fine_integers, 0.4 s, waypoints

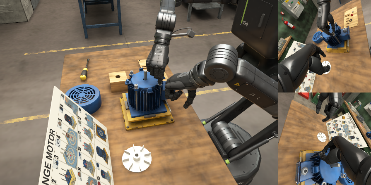R 506 109 209, 0 0 -100, 50 87 0, 1, tips 15 35 124, 16 58 125, 7 45 63, -10 42 56, -22 41 51. L 495 283 243, 0 0 -100, -57 82 0, 22, tips 15 -21 124, 15 -72 125, 6 -44 74, -10 -40 66, -21 -39 59. Base. Camera 720 756 702, -15 -76 -64, -98 20 -1
50636,10924,20868,-8148,-30306,-9,134,1519,3497,12406,1607,5801,12524,675,4461,6299,-965,4216,5629,-2171,4133,5102,49464,28312,24284,-9365,29954,-29,2206,1507,-2110,12446,1536,-7247,12520,637,-4386,7435,-966,-4011,6625,-2141,-3892,5941,0,0,0

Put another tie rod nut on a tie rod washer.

50601,10871,20558,-8218,-30286,17,8,1594,4618,12032,1772,4827,12123,673,4459,6285,-979,4148,5642,-2103,4051,5177,49441,28243,24315,-9423,30024,5,2194,1511,-2119,12447,1502,-7390,12496,634,-4395,7454,-972,-4044,6582,-2094,-3881,5945,-5,-10,2
